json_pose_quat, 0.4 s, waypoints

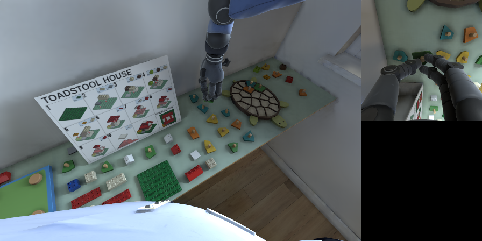R 648 12 94, 0 0 -100, -75 -66 0, 0, tips 0 -11 177, 15 14 179, -15 4 175. Base. Camera 127 13 614, 56 13 -82, 22 -97 0
{"arm": {"position": [0.648, 0.012, 0.094], "rotation": [0.000, -0.910, 0.414, 0.000], "gripper": 0.000, "thumb": [0.000, -0.011, 0.177], "index": [0.015, 0.014, 0.179], "middle": [-0.015, 0.004, 0.175]}, "base": [0.000, 0.000, 0.000]}

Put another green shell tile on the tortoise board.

{"arm": {"position": [0.738, -0.125, 0.096], "rotation": [-0.001, -0.942, 0.337, 0.000], "thumb": [0.000, -0.002, 0.173], "index": [0.015, 0.003, 0.175]}}
